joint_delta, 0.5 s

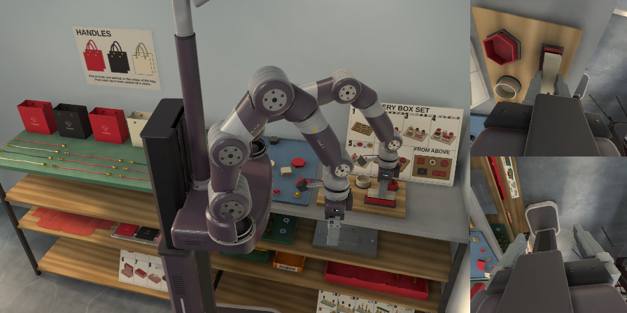R joints -15 3 24 123 0 31 15, 330 -118 251, 0 0 -100, 0 -100 0, 94. L joints 10 66 -3 84 0 32 -19, 533 276 75, 0 0 -100, -16 -99 0, 28. Torso joints 782. Base. Camera 246 -1033 1122, -15 81 -57, 99 15 -6

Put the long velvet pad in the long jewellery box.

L499506501495501499504498 B500500500
